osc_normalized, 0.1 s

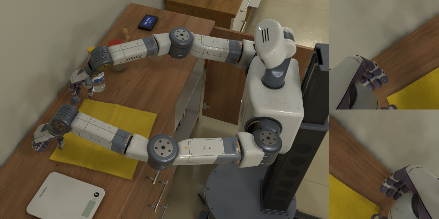R 769 -8 863, -2 0 -100, 100 -8 -2, 40, tips 15 19 125, 21 74 125, 4 74 125, -12 75 121, -28 77 109. L 803 253 863, -2 0 -100, -99 13 2, 41, tips 15 -19 124, 21 -75 125, 4 -75 125, -13 -75 122, -28 -77 109. Base. Camera 279 1005 1987, 10 -65 -75, -99 -15 0

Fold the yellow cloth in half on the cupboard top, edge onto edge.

[0.007, 0.003, -0.060, 0.000, 0.000, -0.007, 0.15, 0.000, 0.000, 0.000, 0.000, 0.000, 0.000, 0.000, 0.000, 0.000, 0.000, 0.000, 0.000, 0.000, 0.000, 0.000, 0.009, 0.004, -0.060, 0.000, 0.000, 0.000, 0.15, 0.000, 0.000, 0.000, 0.000, 0.000, 0.000, 0.000, 0.000, 0.000, 0.000, 0.000, 0.000, 0.000, 0.000, 0.000, 0.000, 0.000, 0.000]
